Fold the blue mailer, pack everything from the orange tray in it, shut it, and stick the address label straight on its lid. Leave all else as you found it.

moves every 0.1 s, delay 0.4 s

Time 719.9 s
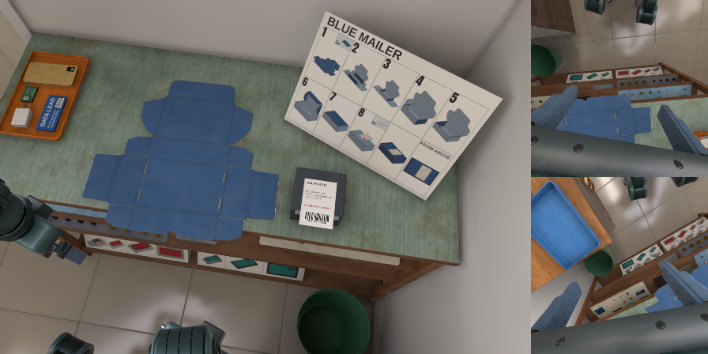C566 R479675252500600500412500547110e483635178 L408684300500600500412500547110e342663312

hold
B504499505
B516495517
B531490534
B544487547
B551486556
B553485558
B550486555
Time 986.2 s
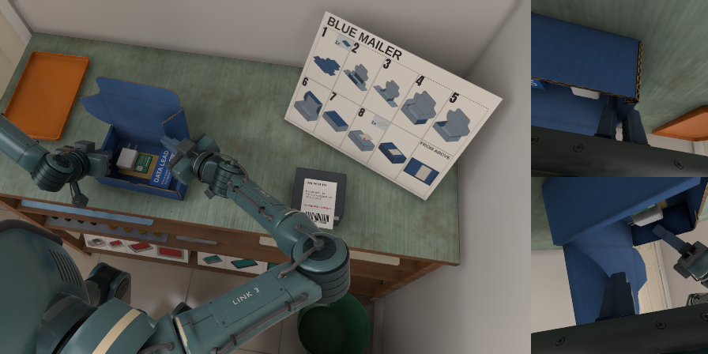C566 R444715368428535560436501423000e523659283 L404735372514578561403500523009e339660373

R499501495499499499514
R499500494500498499508
R499501494499498498500
R499502494499498497500
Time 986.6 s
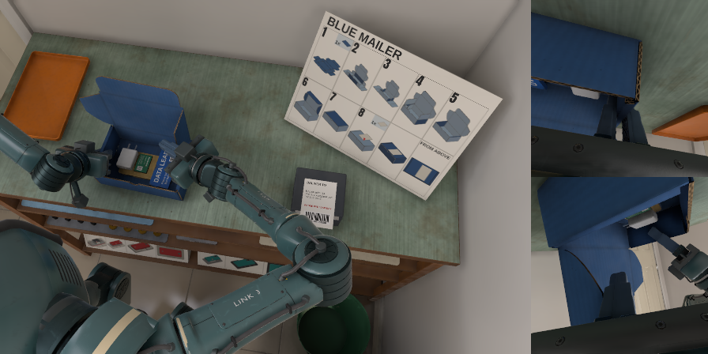C566 R444715366428535559437501422000e524658282 L404735372514578561403500523009e339660373

R499501494499498497500
R499502494499498498500
R498501495499498498500
R498501494499498498500
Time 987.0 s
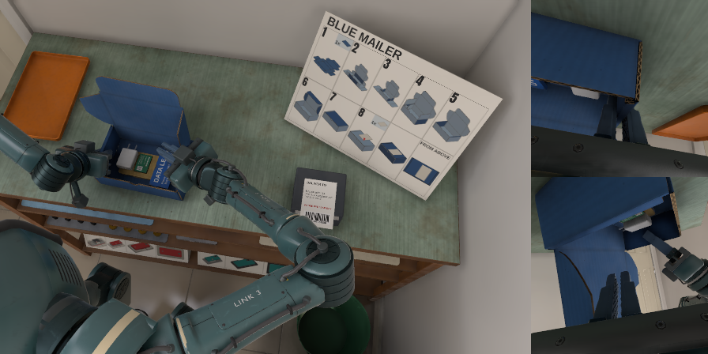C566 R444715363427538557439502421006e524656282 L404735372514578561403500523009e339660373

R499501494499498498500
R500502494499498497504
R499502494498497496500
R499501494498496496500
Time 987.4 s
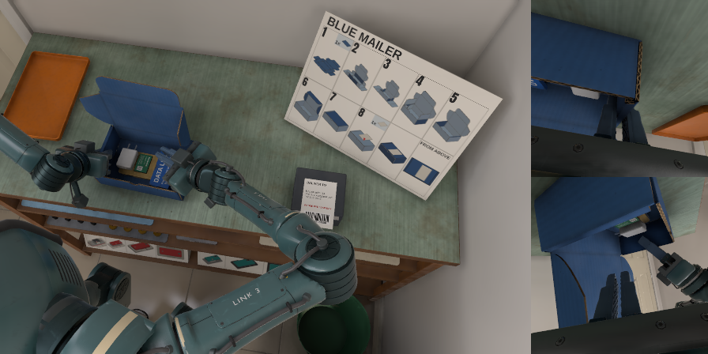C566 R443716360427541554442503419006e524653282 L404735372514578561403500523009e339660373

R498501494498496496500
R498501494498497496500
R499501494499497495505
R499502494498496495500
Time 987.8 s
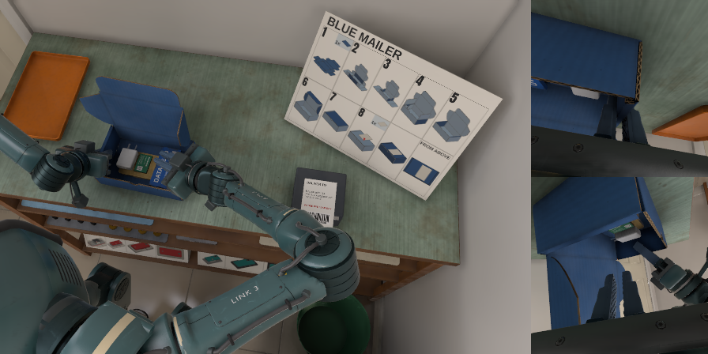C566 R443716357427546551445504417010e524648284 L404735372514578561403500523009e339660373

R500503494498496495500
R500503494498496495500
R500502493498496495500
R499502494498496495504
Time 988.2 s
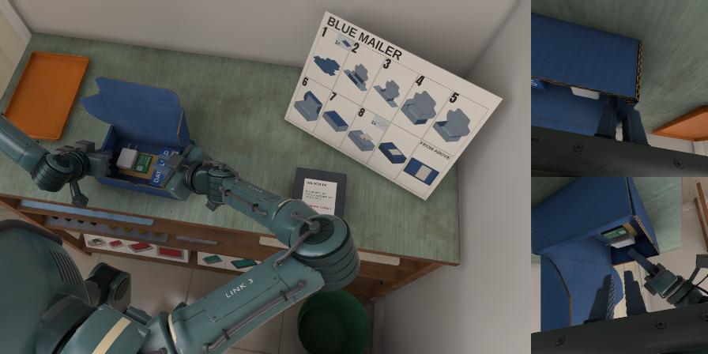C566 R442717354428552546450506414015e522641287 L404735372514578561403500523009e339660373

R499503494498496495500
R499503494498495494500
R499503494497495494500
R498503494497496495504
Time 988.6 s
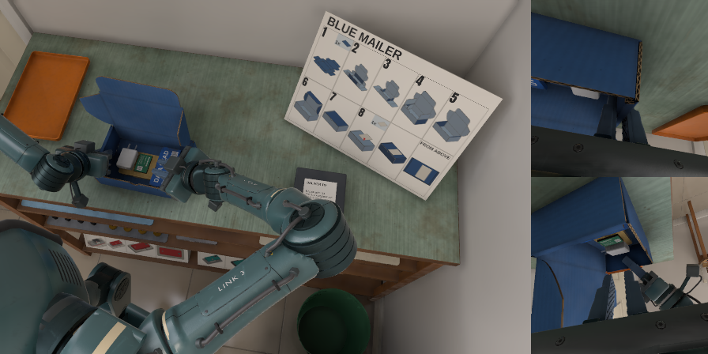C566 R442718352429558540455507411019e519635290 L404735372514578561403500523009e339660373

R498504495498496495500
R499505495498496495500
R499506495498496495500
R499506496498496495500
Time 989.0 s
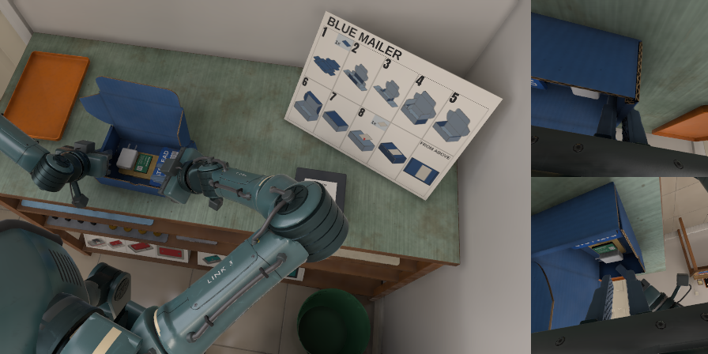C566 R442719349432565533462507408023e514628294 L404735372514578561403500523009e339660373

R498505496498496496503e492495506
R498505498499497497500
R498505499499498498500
R498505500499499498500
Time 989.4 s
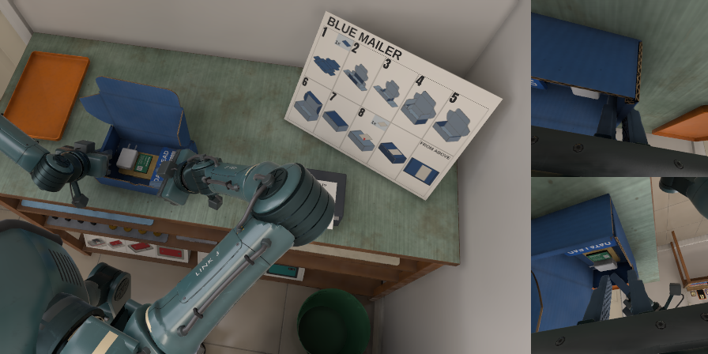C566 R441721346435571527468507405023e509624298 L404735372514578561403500523009e339660373

R497505500500499498500
R497506499500498498500e497502504
R497506499499498498500
R498505499499499498500e496501504
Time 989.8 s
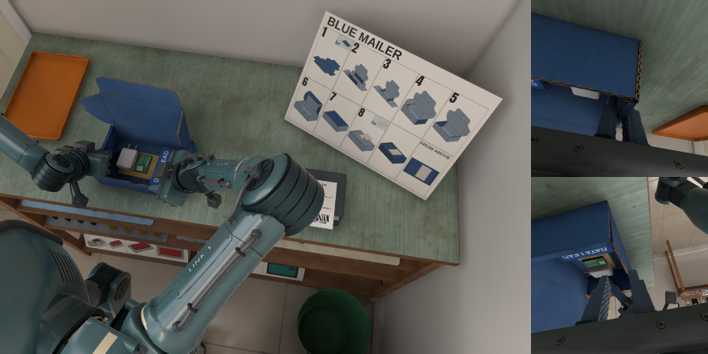C566 R440723345437574523473507404026e506623300 L404735372514578561403500523009e339660373

R498505499499498498500
R497505500
R497505501
R497505501500500499500
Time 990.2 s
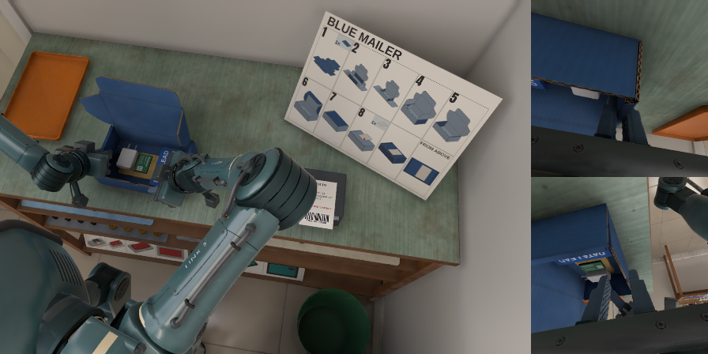C566 R439726345439577521475507403026e504624302 L404735372514578561403500523009e339660373

R497505501
R496505501
R496504501
R497504501499499500500
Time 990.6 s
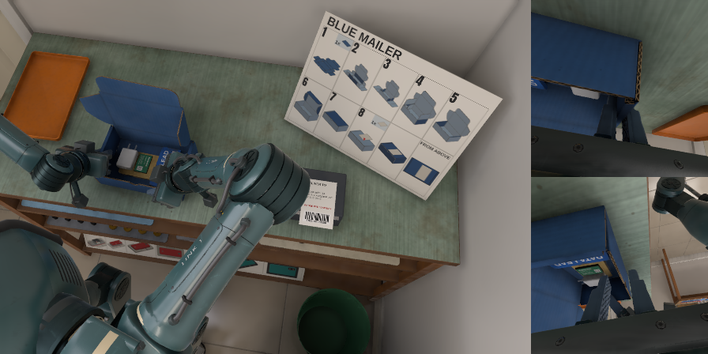C566 R438728345440578520477507403026e503625304 L404735372514578561403500523009e339660373

R497505501
R497505501
R497505501
R497505501
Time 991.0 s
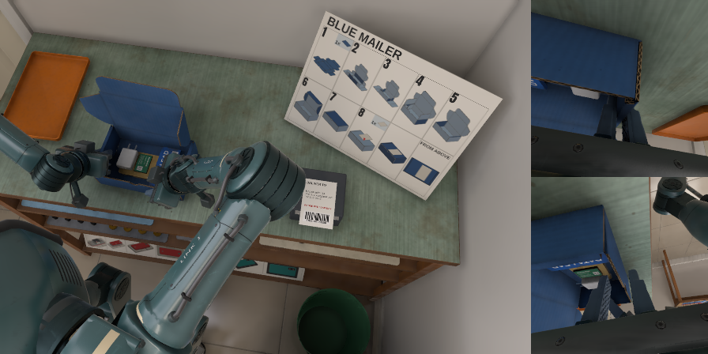C566 R436730345441578520477507403026e501626306 L404735372514578561403500523009e339660373

R497505501
R497504501500500499500
R497504501
R497505501
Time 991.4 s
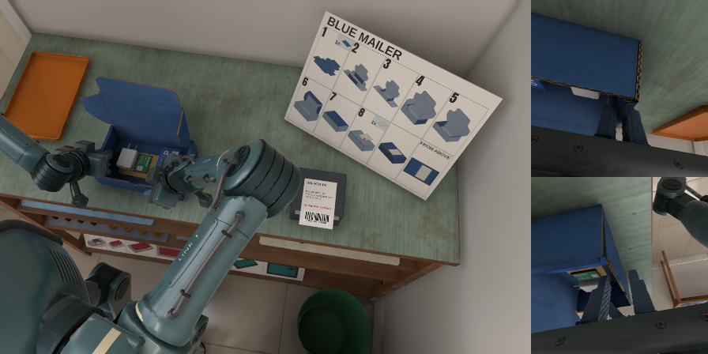C566 R435732346441578519478506403026e501629307 L404735372514578561403500523009e339660373

R497505501
R497505501
R497505502
R497505502
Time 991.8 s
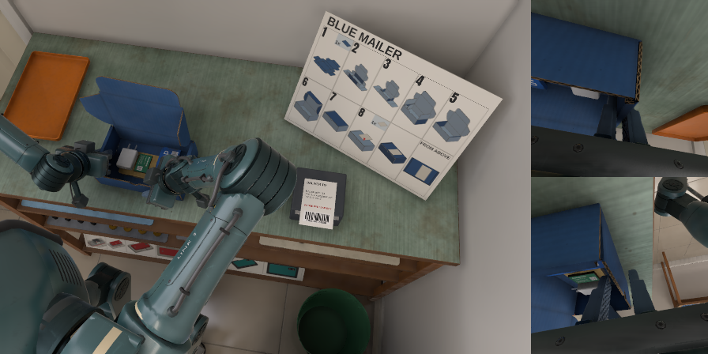C566 R433734346441579519478506403026e499630308 L404735372514578561403500523009e339660373

R497504501
R498503500
hold
hold
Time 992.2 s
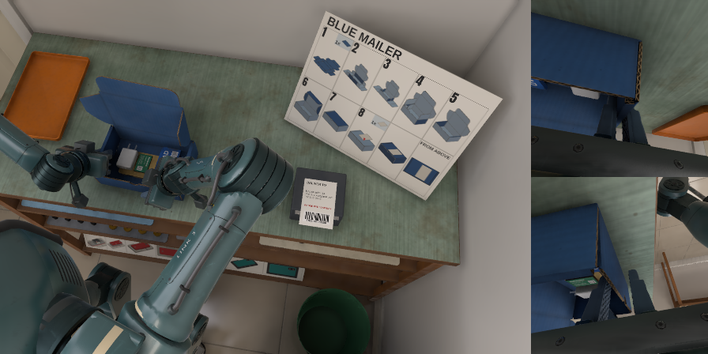C566 R432736347441579519478506403026e498632309 L404735372514578561403500523009e339660373

hold
R500500500500500500474
hold
hold
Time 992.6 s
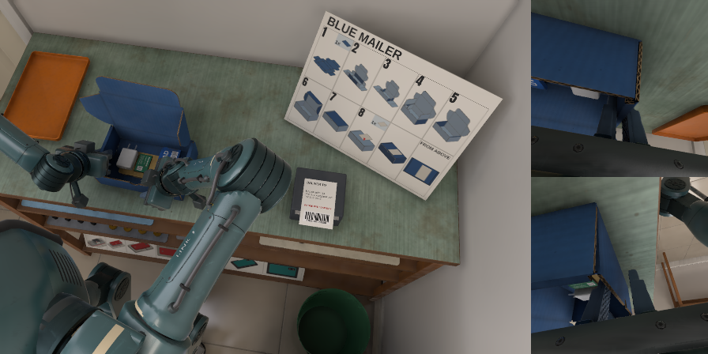C566 R431737347441579519478506403026e498633310 L404735372514578561403500523009e339660373

hold
hold
hold
hold
hold
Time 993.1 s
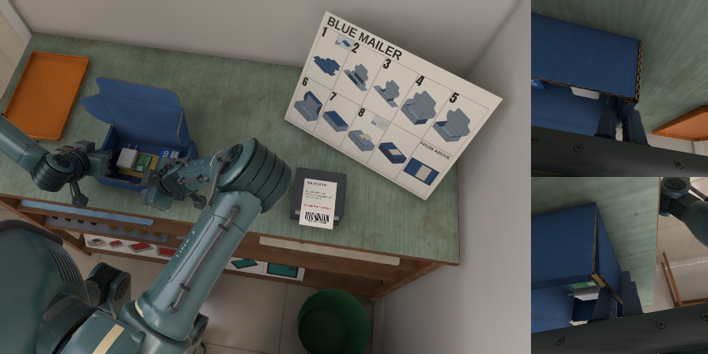C566 R431737347441579519478506403003e498633310 L404735372514578561403500523009e339660374

hold
hold
R500502501
R500503501
hold
hold
L500500501500500500500
hold
hold
hold
L500500500500500500517
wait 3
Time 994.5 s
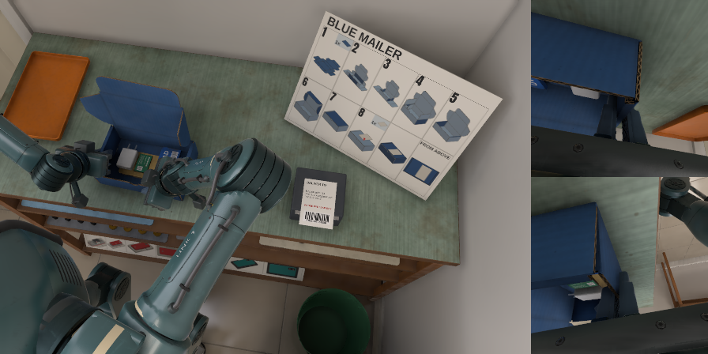C566 R431737347441579519478506403003e498633310 L404735372514578560403500523009e339660373

hold
hold
L500495498
L498481493
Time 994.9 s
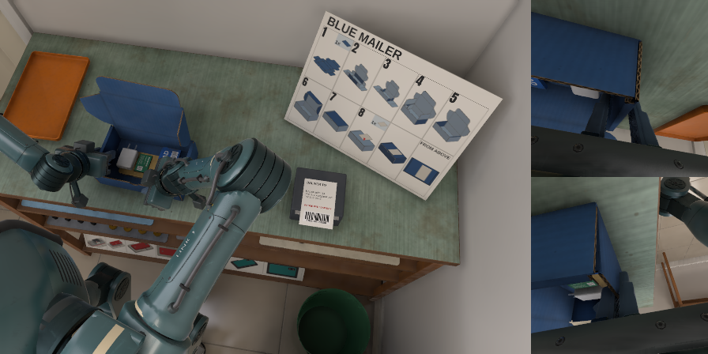C566 R431737347441579519478506403003e498633310 L404735372514578561403500523026e338660373

L495470491499498499503
L491468496498495495500
L487473503497492492492
L485482510495490490500
L484489515495489489495
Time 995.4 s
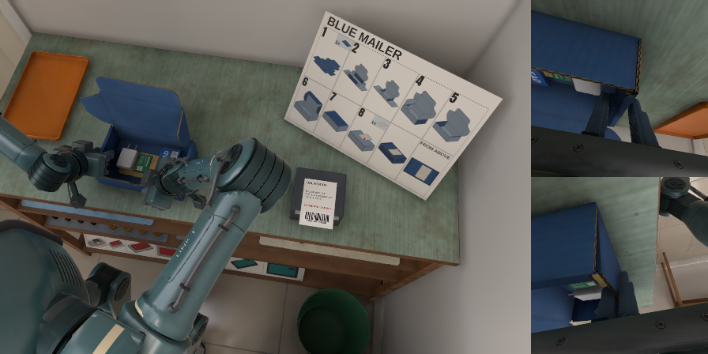C566 R431737347441579519478506403003e498633310 L403730370514578560403500523026e337656374

L484493517495488489500
L484495518494489489496
L485496519493490488500
L485496518492492488497
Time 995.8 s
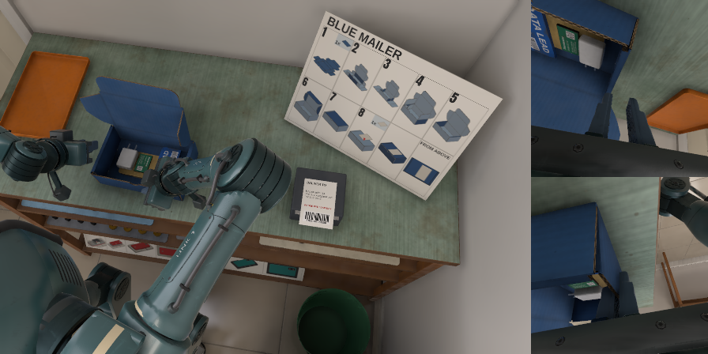C566 R431737347441579519478506403003e498633310 L398719372517580558401514510019e322652369

L487497517490494488500
L489497515489496488497
L491498514489497488500
L494498514488498488500
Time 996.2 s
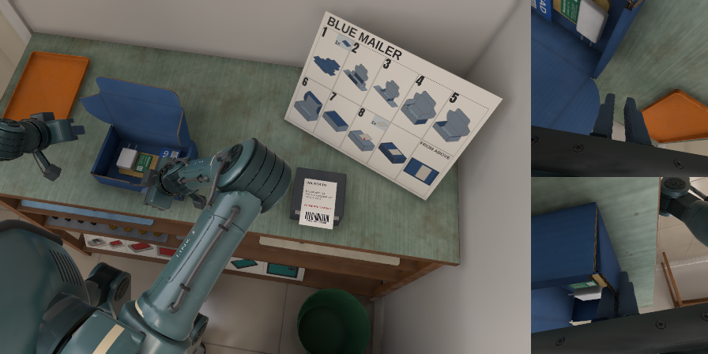C566 R431737347441579519478506403003e498633310 L391717379522582553405531492012e306650359

L496498513488499488500
L497498512488499488500
L498498511488498489500
L499498510488496489493
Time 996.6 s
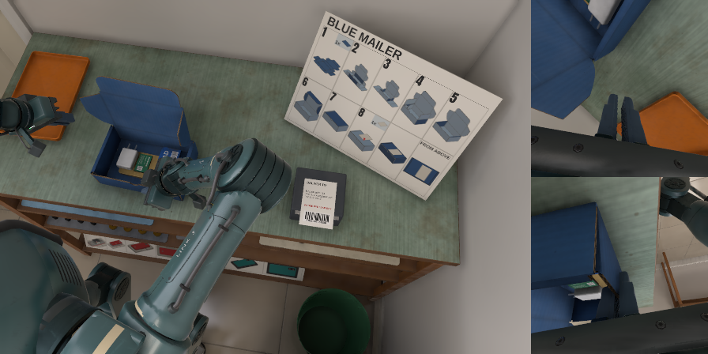C566 R431737347441579519478506403003e498633310 L386716386534584541413545480007e295649350

L499499510488494489500
L500500509488494489500
L501499508489494489500
L501499508489493490500
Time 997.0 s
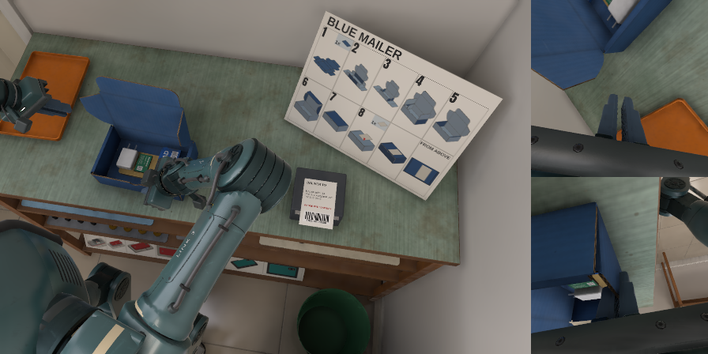C566 R431737347441579519478506403003e498633310 L385715391549583527423555469007e292649346

L501500507488492490500
L502501507489492490500
L503500507489492490500
L503500506489491490500
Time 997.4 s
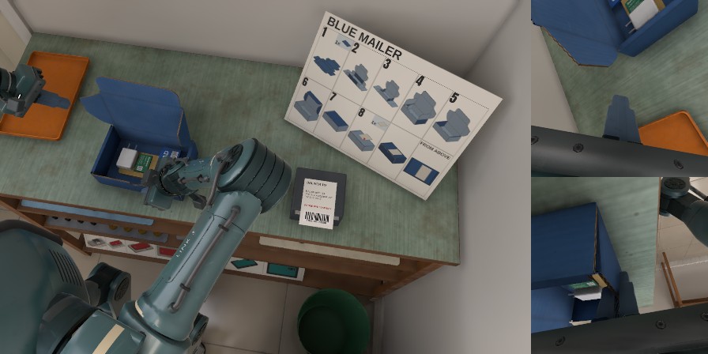C566 R431737347441579519478506403003e498633310 L385714394560578518436560452000e292649345

L503500506489491491500
L503500506489491491500
L504500506489491491500
L504501506489491491500
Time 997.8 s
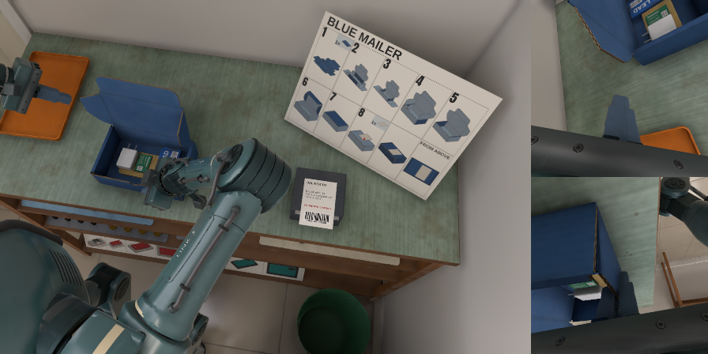C566 R431737347441579519478506403003e498633310 L386714397570571514453559435000e292650346

L504501506489491490500
L504500505489491490500
L504500505489491491500e503501504
L506500505489491491500
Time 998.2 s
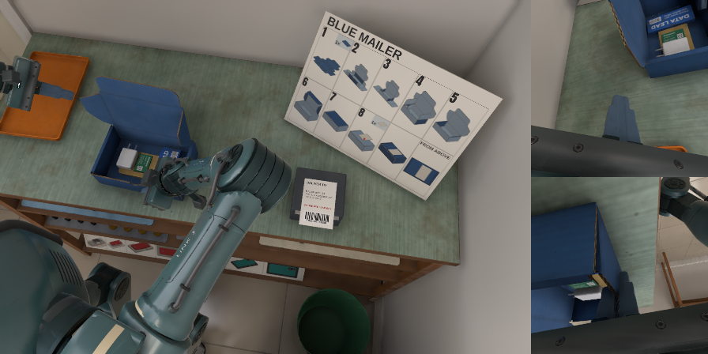C566 R431737347441579519478506403003e498633310 L387714400577563513471552420000e293652347

L506500505489491491500
L506501503488492491500
L508501502488492491500
L510501500488492491500
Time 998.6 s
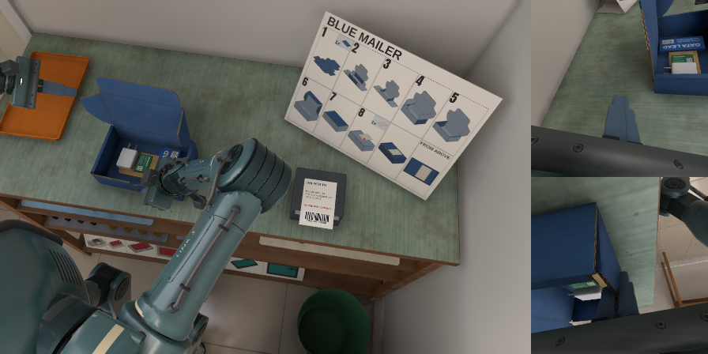C566 R431737347441579519478506403003e498633310 L389714402584553514489541409000e294653348

L513500498488492491500
L517500494488492492500
L521500491487493492500
L520500490489495493500
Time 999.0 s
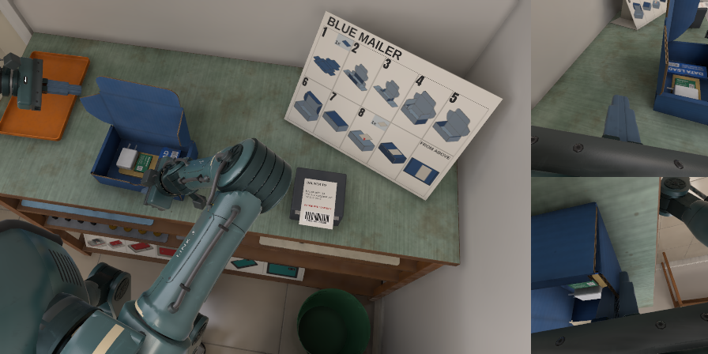C566 R431737347441579519478506403003e498633310 L392715403588544516506524403000e296655349

L511501494494497496500
hold
hold
L500500501
